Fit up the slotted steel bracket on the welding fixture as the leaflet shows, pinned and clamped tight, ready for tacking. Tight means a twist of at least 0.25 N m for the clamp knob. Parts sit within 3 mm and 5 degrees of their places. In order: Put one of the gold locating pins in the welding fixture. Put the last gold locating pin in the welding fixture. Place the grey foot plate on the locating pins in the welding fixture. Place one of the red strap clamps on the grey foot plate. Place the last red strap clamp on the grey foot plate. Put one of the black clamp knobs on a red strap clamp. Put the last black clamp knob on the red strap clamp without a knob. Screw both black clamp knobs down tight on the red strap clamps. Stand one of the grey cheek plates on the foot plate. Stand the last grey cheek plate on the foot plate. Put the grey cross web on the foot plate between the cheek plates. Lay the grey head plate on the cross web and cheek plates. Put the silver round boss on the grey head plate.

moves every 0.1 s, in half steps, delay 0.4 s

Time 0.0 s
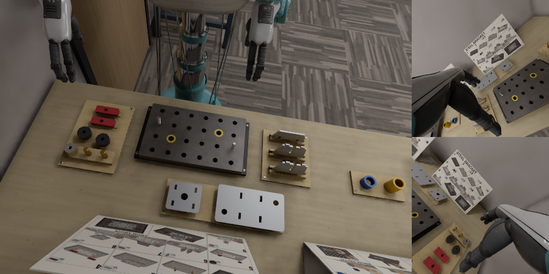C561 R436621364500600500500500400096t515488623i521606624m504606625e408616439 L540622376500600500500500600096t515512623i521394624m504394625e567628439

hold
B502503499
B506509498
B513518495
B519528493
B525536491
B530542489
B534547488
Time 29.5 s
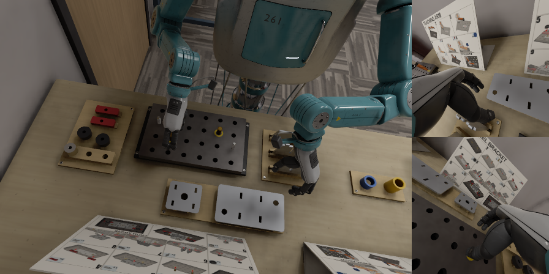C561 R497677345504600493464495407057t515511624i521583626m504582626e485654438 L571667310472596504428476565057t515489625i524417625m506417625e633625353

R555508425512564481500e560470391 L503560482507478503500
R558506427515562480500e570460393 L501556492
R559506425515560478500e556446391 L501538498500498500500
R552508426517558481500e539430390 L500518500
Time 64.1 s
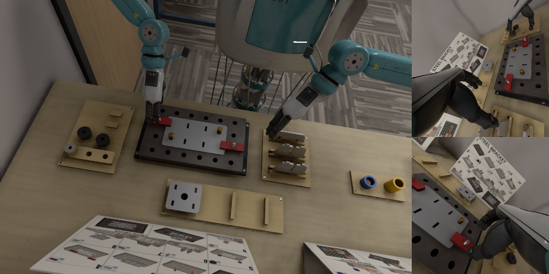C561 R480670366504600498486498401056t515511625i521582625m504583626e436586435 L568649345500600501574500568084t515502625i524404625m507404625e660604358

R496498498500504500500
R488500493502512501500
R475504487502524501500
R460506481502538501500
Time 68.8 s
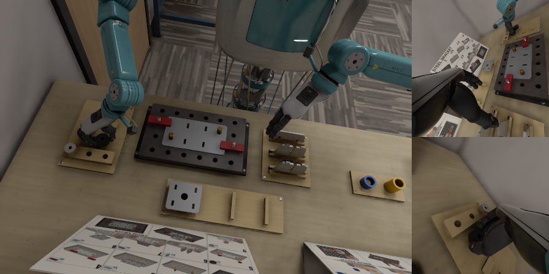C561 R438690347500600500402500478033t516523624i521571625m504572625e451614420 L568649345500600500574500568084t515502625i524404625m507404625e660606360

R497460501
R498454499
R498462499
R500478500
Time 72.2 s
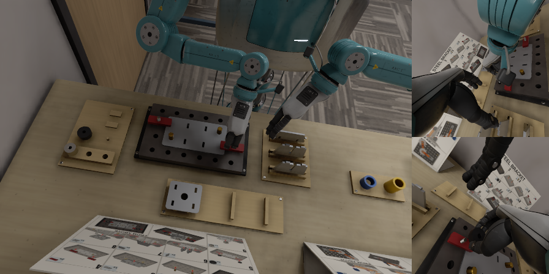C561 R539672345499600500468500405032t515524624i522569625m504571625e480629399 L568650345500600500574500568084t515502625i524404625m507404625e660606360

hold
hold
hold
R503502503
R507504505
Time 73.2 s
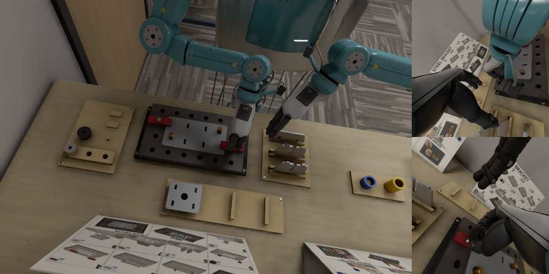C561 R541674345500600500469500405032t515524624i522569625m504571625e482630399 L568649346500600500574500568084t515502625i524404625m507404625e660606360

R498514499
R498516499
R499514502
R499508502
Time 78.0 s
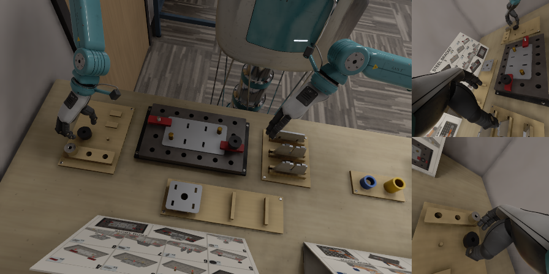C561 R424683353501600500427501432057t515511624i521582625m504583626e438592429 L568649345500600500574500568084t515502625i524404625m507404625e660606360

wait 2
R502514501
R502528501
R502534501e507518488
R502528501e506514490
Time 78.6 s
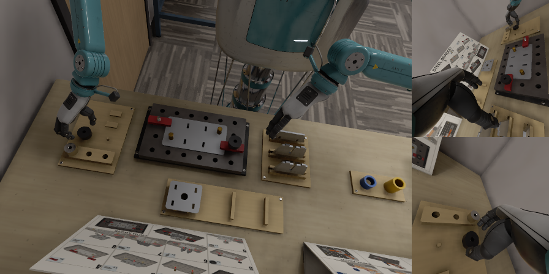C561 R423683353500600500426500432057t515511624i521582625m504583626e438592429 L568649346500600500574500568084t515502625i524404625m507404625e660606360

R501516503502500501500
hold
R500502500
hold
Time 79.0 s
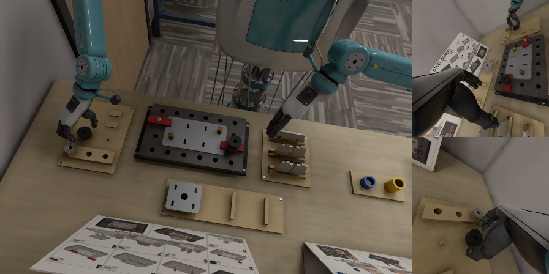C561 R423688353500600500426500433057t515511624i521582625m504583626e440595428 L568649346500600500574500568084t515502625i524404625m507404625e660606360

hold
hold
Rt500503500i500497500m500497500
Rt500508500i500492500m500491500
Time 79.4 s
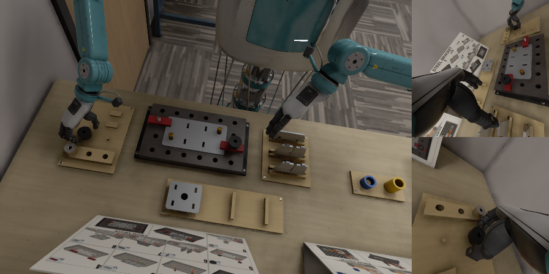C561 R423690353500600501426500433057t515511624i521582625m504583626e440597427 L568649346500600500574500568084t515502625i524404625m507404625e660606360

Rt500512500i500488500m500488500
Rt500511500i500488500m500487500
Rt500510500i500493500m500494500
Rt500505499i500496499m500498499
Rt501519495i500488497m501494497
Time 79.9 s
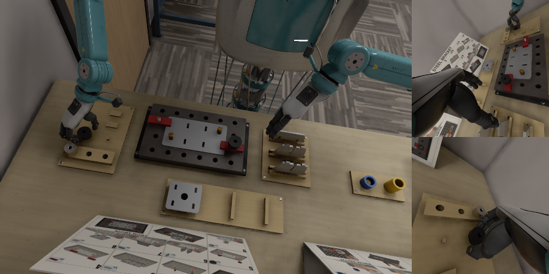C561 R423690353500600500426500432046t515516625i521577625m504577626e440597427 L568649346500600500574500568084t515502625i524404625m507404625e660606360

Rt503532489i499479494m501489496
Rt504536486i499477492m501488495
Rt504537486i499474491m500485495
R500496500
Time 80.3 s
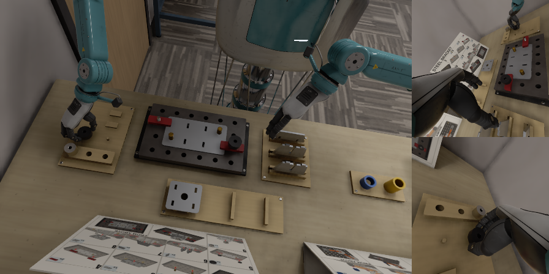C561 R423690353500600500426500433035t515520625i521571626m504571626e440597427 L568649346500600500574500568084t515502625i524404625m507404625e660606360

R500482500
R500466500
R500456500
R501458498
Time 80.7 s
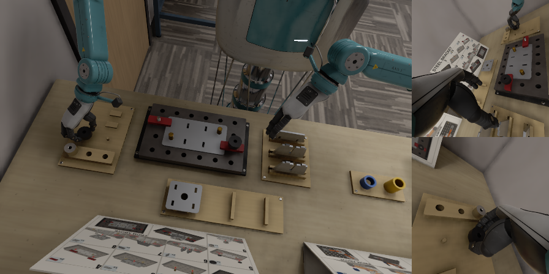C561 R423690353500600500426500432033t515523624i522570625m504570625e440597427 L568649346500600500574500568084t515502625i524404625m507404625e660606360

R499470497
R500484500t504536487m501487496
hold
hold
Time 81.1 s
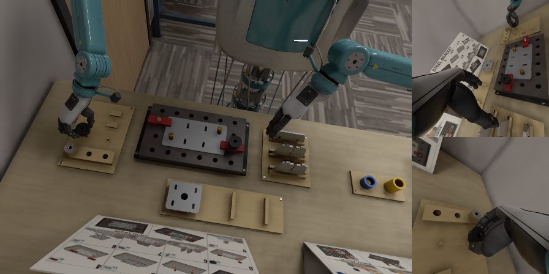C561 R423683353500600500426500433032t515522624i523570625m504569625e438592428 L568649346500600500574500568084t515502625i524404625m507404625e660606360

R500500500t504535487i497476492
Rt504534488
hold
Ri499476492
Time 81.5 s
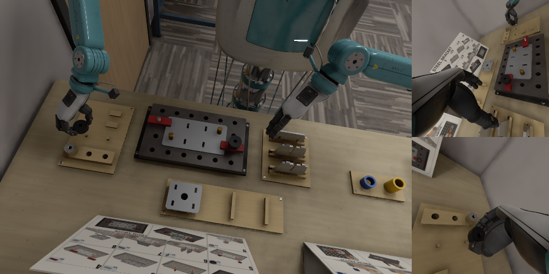C561 R423680353500600500426500433032t515522624i523570625m504569626e437589429 L568649346500600500574500568084t515502625i524404625m507404625e660606360

Rm501488495
Rt503533488
hold
R502486501
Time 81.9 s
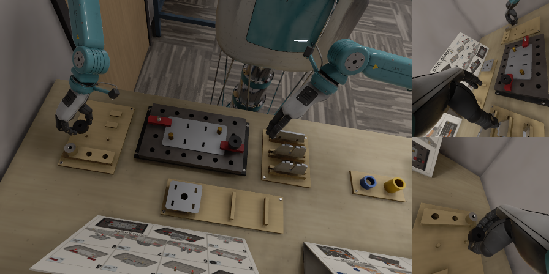C561 R423680353500600500426500433033t516522624i521570625m504569626e437589429 L568649346500600500574500568084t515502625i524404625m507404625e660606360

R506462502500496500500t503535487
R522450505500488500500
R544460509500474500500
R567480515500462500500
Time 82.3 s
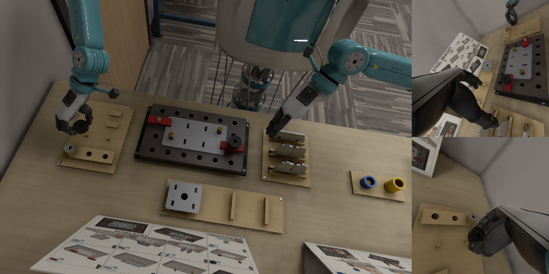C561 R423680353500600501426500432033t516522624i521570625m504569625e438589429 L568649345500600500574500568084t515502625i524404625m507404625e660606360

R584494517501452498500
R593500521501446498500
R593498525500444500500
R595496526498444499500
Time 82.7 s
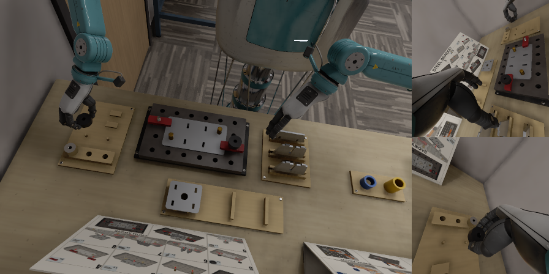C561 R430672354499600500436500424033t516522624i521570625m504569625e436582432 L568649346500600500574500568084t515502625i524404625m507404625e660606360

R599496521501444498500
R600498520501444498500
R596498518501444498500
R587498519501450498500
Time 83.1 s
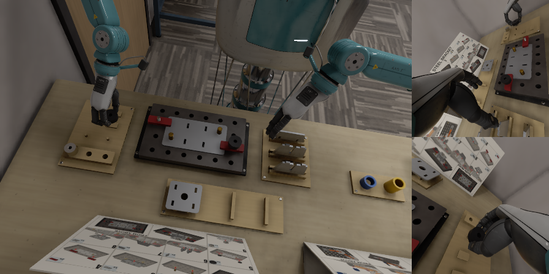C561 R449671359499600500469500405033t516522624i521570625m504569625e435578435 L568649345500600500574500568084t515502625i524404625m507404625e660606360

R574498515501458498500
R556506512500468500500
R536516508500480500500
R518518503501490498500
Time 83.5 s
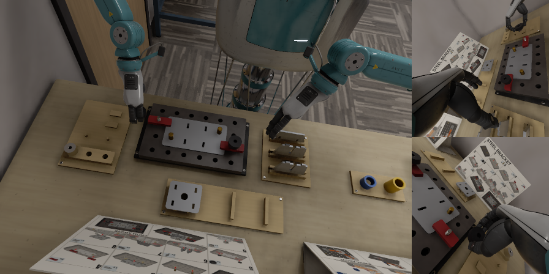C561 R469671363500600500509500400033t516522624i521570625m504569625e435577435 L568649345500600500574500568084t515502625i524404625m507404625e660606360

R507512503501496498500
R504506502
hold
hold
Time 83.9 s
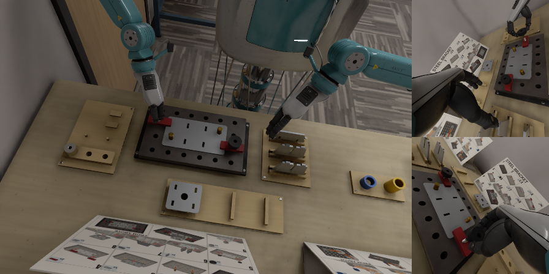C561 R480672365500600500529500404033t516522624i521570625m504569625e435581434 L568649345500600500574500568084t515502625i524404625m507404625e660606360

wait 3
R498506504t502535487i499475492m500487496
R500510506
R500508504
hold
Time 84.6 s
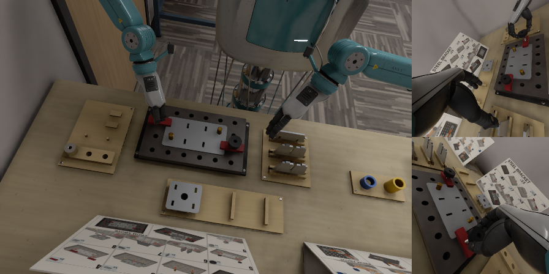C561 R480674365500600500530500405033t516522624i521570625m504569625e436583434 L568649346500600500574500568084t515502625i524404625m507404625e660606360

R500504500t502534488i500476492
R502510501
R502514501
R499514502t503533489m501488496
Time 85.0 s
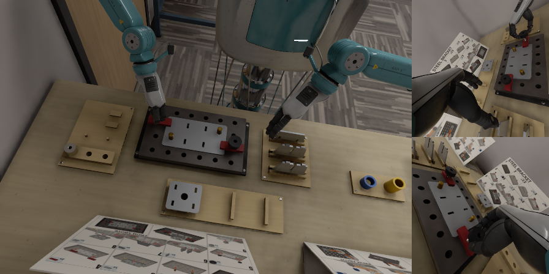C561 R480675366500600500530500405032t515522624i520570626m503569626e436583434 L568649346500600500574500568084t515502625i524404625m507404625e660606360

R499514502
R499514502
R499510502499500502500t503532489i499477492
hold
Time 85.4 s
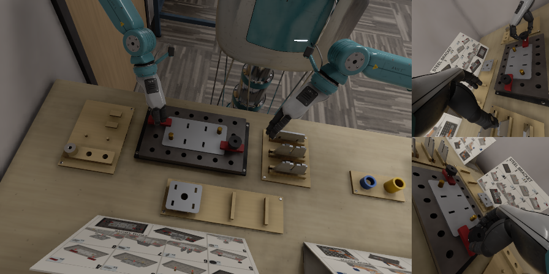C561 R481677366500600500530500405032t515522624i522570626m503569626e436585434 L568649345500600500574500568084t515502625i524404625m507404625e660606360

hold
hold
Rt503533488i498477492
hold
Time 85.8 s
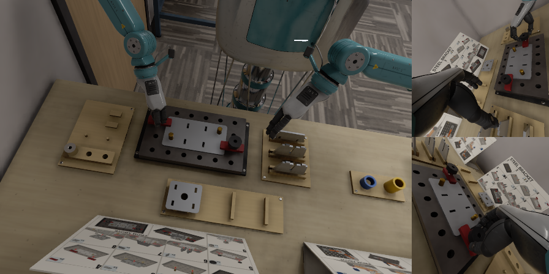C561 R481679366500600499530499405032t515522624i522570625m503569626e437586434 L568649346500600500574500568084t515502625i524404625m507404625e660606360

hold
Rt502518496i500488497m501494498 L487516501500498500500t500495500i500506500m500506500
Rt501500500i501500500m500499500 L471536501500496500500t500490500i500511500m500511500
Rt500499500i500501500m500501500 L456554501500494500500t500489500i500512500m500512500
Rt500499500i500501500m500501500 L445564501500492500500t500490500i500512500m500512500
Rt500498500i500501500m500502500 L445570503500492500500t500490500i500512500m500512500
Rt500498500i500502500m500502500 L452570502498492499500t500490500i500512500m500512500
